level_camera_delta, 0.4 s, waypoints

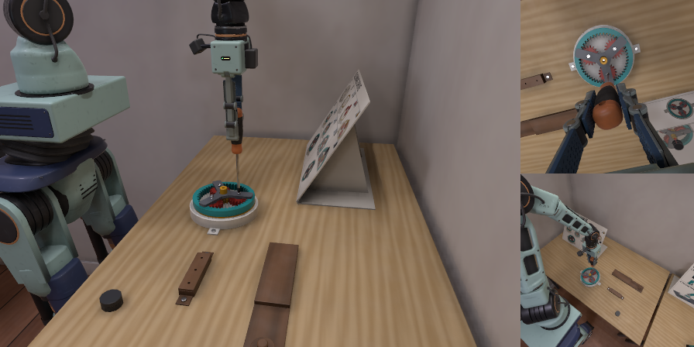R -58 251 789, 0 100 0, 17 0 98, 31. Base. Camera 466, 0 42 91, 100 1 0

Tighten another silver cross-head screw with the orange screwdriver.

R501505502500572500489 B500500500
